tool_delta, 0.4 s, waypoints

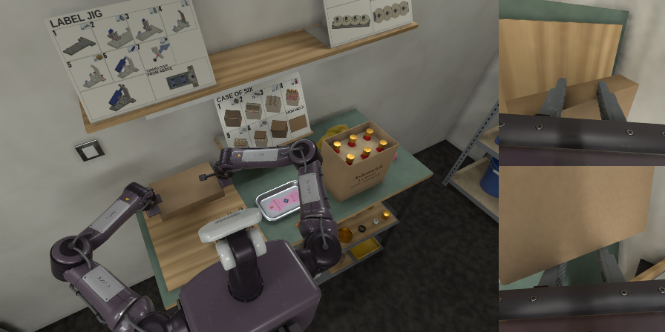R -177 1070 886, -24 85 47, -38 -53 76, 40. L -447 1071 753, -19 85 49, -38 -53 76, 40. Base. Camera 1214, -3 75 67, 100 4 0

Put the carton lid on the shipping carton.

R511496481500503500500 L488495482500497500500 B500500500
